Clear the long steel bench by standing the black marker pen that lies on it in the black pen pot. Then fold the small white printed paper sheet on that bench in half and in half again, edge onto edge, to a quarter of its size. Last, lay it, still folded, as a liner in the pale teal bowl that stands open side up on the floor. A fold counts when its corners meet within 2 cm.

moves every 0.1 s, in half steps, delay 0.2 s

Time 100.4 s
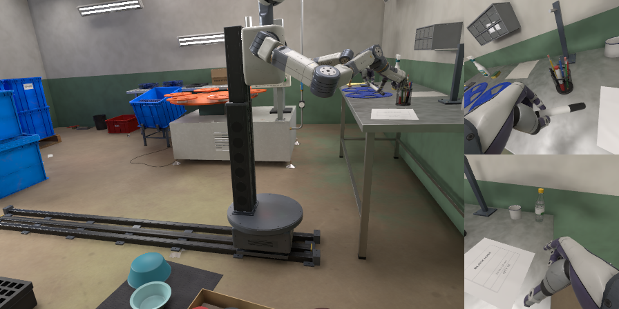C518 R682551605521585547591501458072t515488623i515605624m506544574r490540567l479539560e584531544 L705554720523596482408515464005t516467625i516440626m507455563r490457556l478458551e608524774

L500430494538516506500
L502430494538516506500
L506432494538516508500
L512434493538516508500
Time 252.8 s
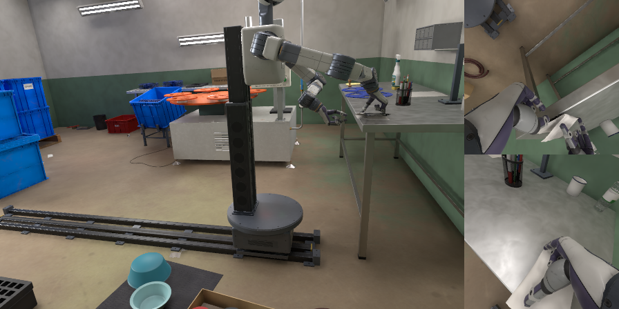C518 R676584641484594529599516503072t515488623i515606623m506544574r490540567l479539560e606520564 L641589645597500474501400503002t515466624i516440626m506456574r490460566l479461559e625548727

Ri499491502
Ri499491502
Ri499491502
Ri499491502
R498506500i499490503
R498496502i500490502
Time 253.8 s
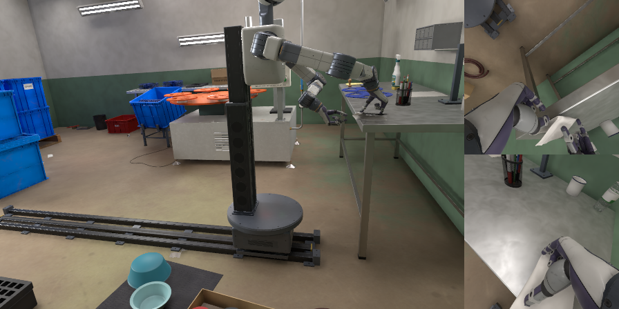C518 R676582641482594529598518503064t515488623i515591627m506544574r490540567l479539560e606519564 L641589645597500474501400503002t515466624i516440626m506456574r490460566l479461559e625548727

R478440451500512494500i500512497e477466443
R469460432499520490500i501506498
R464476420497528486500
R462484416497532482500
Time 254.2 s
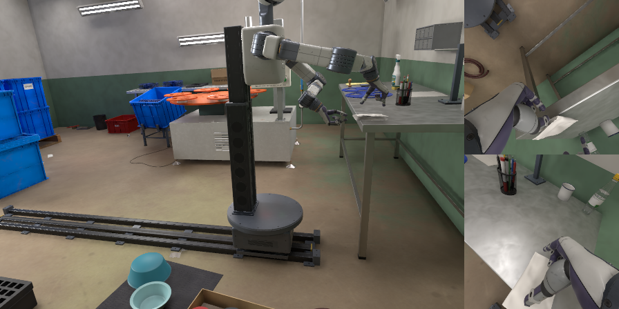C518 R673570635486595530599515498070t515488623i515602625m506544574r490540567l479539560e604513558 L641589645597500474501400503002t515466624i516440626m506456574r490460566l479461559e625548727

R466488426499530484500
R473492441499522488500
R484496463498514492500
R493498484
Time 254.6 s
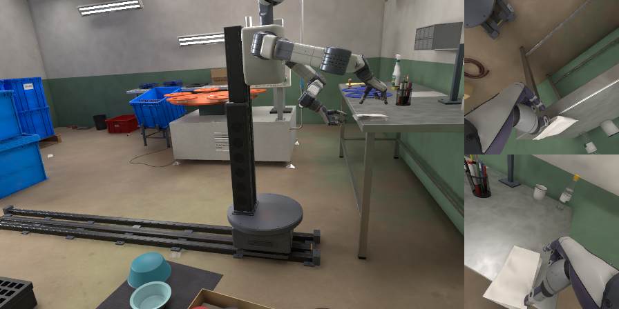C518 R667567619503596529597504478070t515488623i515602625m506544574r490540567l479539560e594512544 L641589645597500474501400503002t515466624i516440626m506456574r490460566l479461559e625548727

R498500496
hold
hold
hold
hold
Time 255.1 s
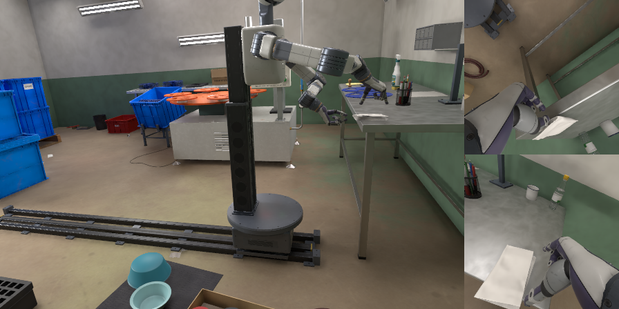C518 R666566616506596528597501474070t515488623i515602625m506544574r490540567l479539560e590513540 L641589645597500474501400503002t515466624i516440626m506456574r490460566l479461559e625548727

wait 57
R496500508500492502500e504488500
R491500516498482506500
R487500523498470508500
R482502529497464510500
R482502531495462512500
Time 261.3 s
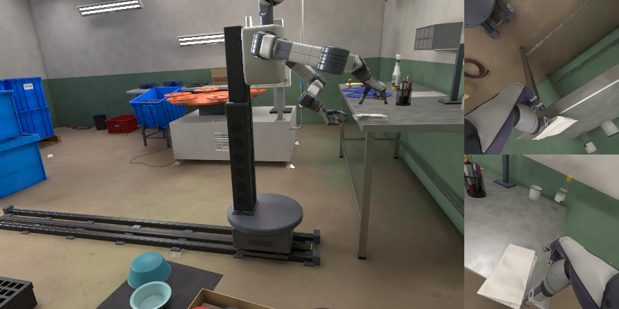C518 R665566617503596528598503479070t515488623i515602625m506544574r490540567l479539560e591511541 L641589645597500474501400503002t515466624i516440626m506456574r490460566l479461559e625548727

R480502533495460512500
R482500533495460512500
R480502533497460512500
R482500533497460512500
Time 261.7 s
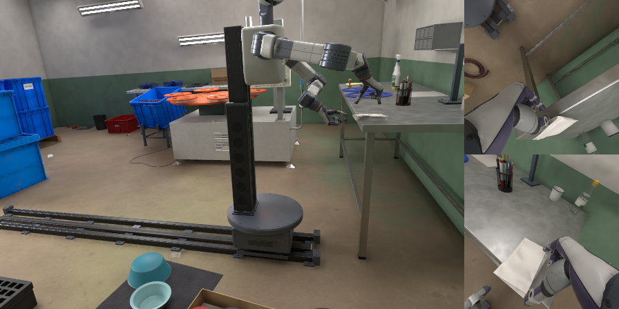C518 R661567623490596525599509504070t515488623i515602625m506544574r490540567l479539560e593509542 L641589645597500474501400503002t515466624i516440626m506456574r490460566l479461559e625548727

R482502533495460510500
R480502533495460510500e523488523
R480504533495460512500
R482508529497466510500
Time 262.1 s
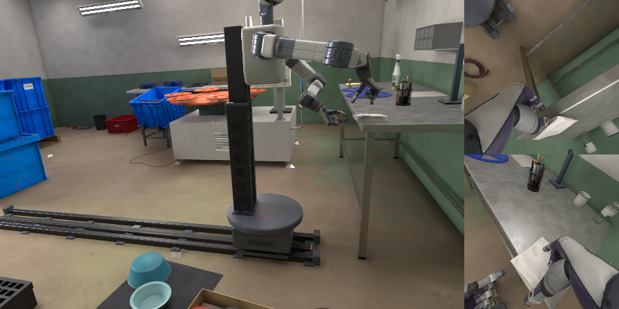C518 R657567629477596518594517530070t515488623i515602625m506544574r490540567l479539560e597507546 L641589645597500474501400503002t515466624i516440626m506456574r490460566l479461559e625548727

R483520527498472508500
R483542521500482506500
R485558515
R488562507
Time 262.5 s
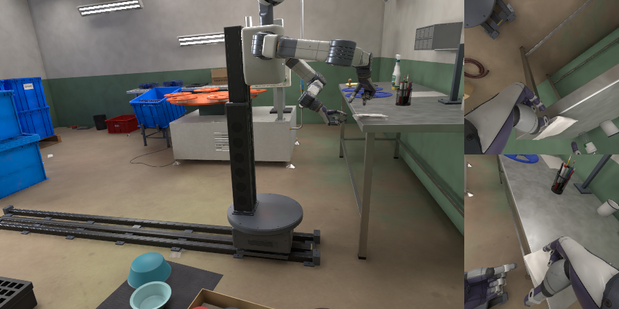C518 R653569635467594509583524550070t515488623i515602625m506544574r490540567l479539560e601507551 L641589645597500474501400503002t515466624i516440626m506456574r490460566l479461559e625548727

R492550502
R496534494
R499526490
R501520490
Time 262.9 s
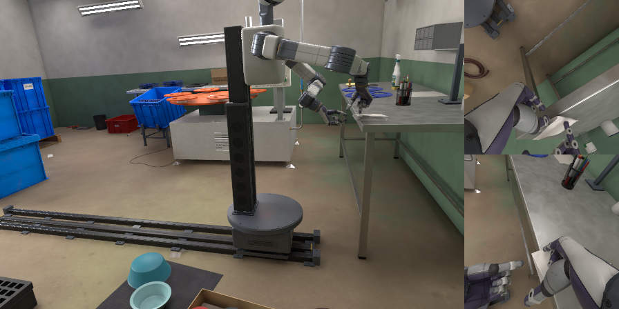C518 R650579637465594508581525554070t515488623i515602625m506544574r490540567l479539560e601513553 L641589645597500474501400503002t515466624i516440626m506456574r490460566l479461559e625548727

R500516492i500505499e498500498
R500508496498500500500
R500500498i499505498
R504486502i498504499
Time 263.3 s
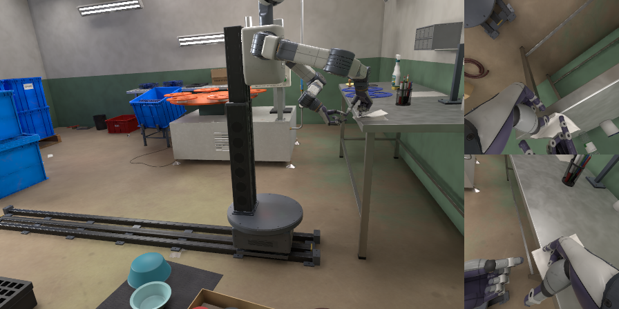C518 R650583635466594508581525554070t515488623i516602625m506544574r490540567l479539560e600515552 L641589645597500474501400503002t515466624i516440626m506456574r490460566l479461559e625548727

R510472506
R522476507
R530492504i500499501
R522510497
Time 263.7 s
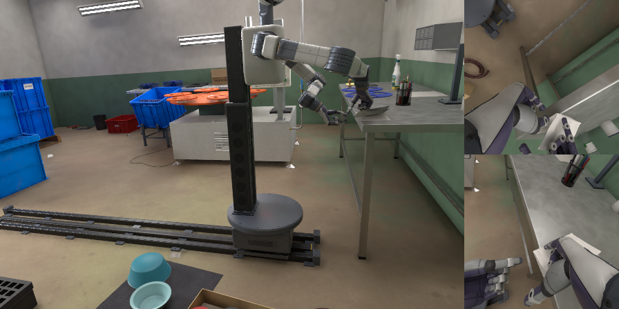C518 R651581635466594507581525553073t515488623i515608623m506544574r490540567l479539560e601513552 L641589645597500474501400503002t515466624i516440626m506456574r490460566l479461559e625548727

R510518493
R501522490
R499520490
R500514492i500499501
